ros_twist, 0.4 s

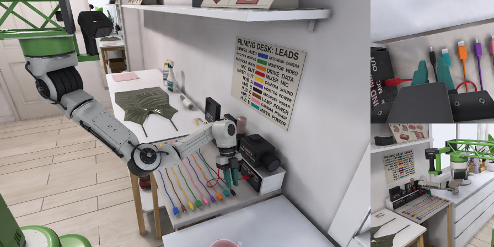R 882 -234 841, 0 -42 -91, -100 0 0, 21. Base. Camera 473 -799 1492, 30 82 -48, 94 -35 -1

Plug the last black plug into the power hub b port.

twist: {linear: {x: 0.002, y: -0.020, z: -0.030}, angular: {x: 0.00, y: 0.00, z: 0.00}}
gripper: {position: 0.021}
cmd_vel: {linear: {x: 0.000, y: 0.000}, angular: {z: 0.000}}
